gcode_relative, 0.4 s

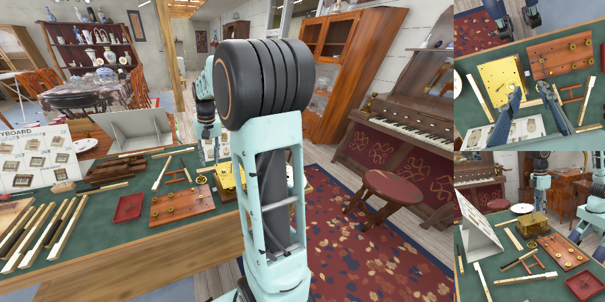R 501 -17 196, -1 0 -100, 4 100 0, 42. Base. Camera 2 103 603, 76 -30 -58, -37 -93 0

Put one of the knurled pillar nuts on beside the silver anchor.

G91 G1 X11.1 Y71.9 Z-11.5 A0.3 B-0.2 C0.5 S41.6
